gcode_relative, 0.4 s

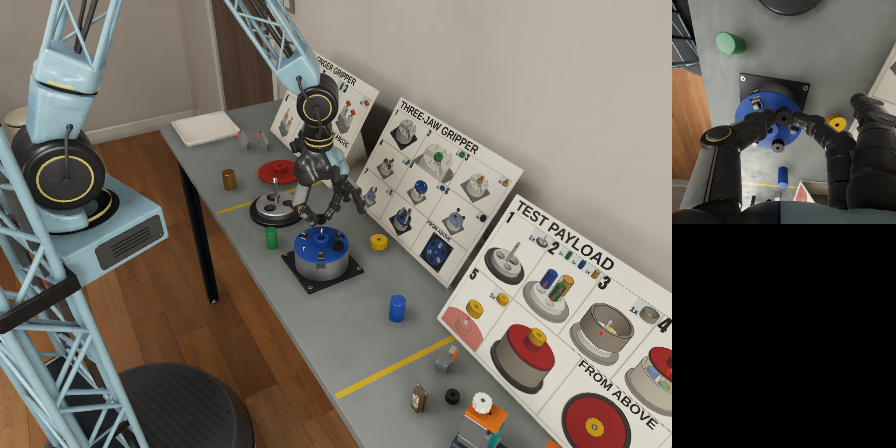R 453 -296 113, 0 -1 -100, 96 -27 0, 18, tips 0 -22 175, 30 95 176, 0 20 177, -30 95 176. Camera -240 -891 784, 62 49 -61, 63 -78 0

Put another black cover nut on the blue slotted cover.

G91 G1 X0.3 Y-0.6 Z-0.9 A0.3 B0.0 C-0.3 S3.8
